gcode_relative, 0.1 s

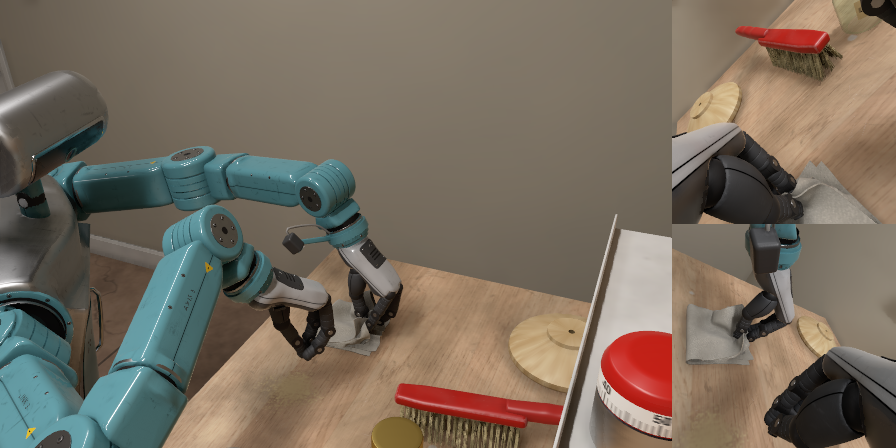R 470 -281 91, 0 0 -100, 100 0 0, 0, tips 14 47 123, 22 51 125, 6 51 124. L 598 -183 29, -12 12 -99, -69 71 17, 0, tips 14 -41 125, 22 -51 126, 3 -49 127. Camera 330 -939 642, 25 84 -48, 95 -31 -5

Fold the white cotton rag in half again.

T1 G91 G1 X0.0 Y0.0 Z0.0 A0.0 B0.0 C0.0 S0.1
T2 G91 G1 X0.4 Y-0.2 Z-0.3 A-0.1 B0.1 C-0.2 S0.5
